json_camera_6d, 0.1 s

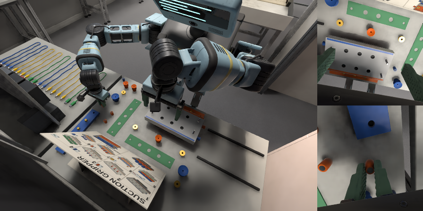R -324 -9 842, -5 58 82, -89 -40 23, 14. L 9 14 507, -3 57 82, -88 -40 25, 110. Base. Camera 729, 3 -58 -82
{"right": {"position": [-0.324, -0.009, 0.842], "rotation": [-0.456, 0.714, -0.531, -0.889, -0.397, 0.229], "gripper": 0.014}, "left": {"position": [0.009, 0.014, 0.507], "rotation": [-0.470, 0.713, -0.519, -0.882, -0.401, 0.248], "gripper": 0.110}, "base": [0.000, 0.000, 0.000]}

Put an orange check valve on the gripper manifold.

{"right": {"position": [-0.292, -0.016, 0.826], "rotation": [-0.456, 0.715, -0.530, -0.889, -0.398, 0.228], "gripper": 0.008}, "left": {"position": [0.010, 0.014, 0.507], "rotation": [-0.470, 0.713, -0.520, -0.882, -0.401, 0.247], "gripper": 0.110}, "base": [0.000, 0.000, 0.000]}
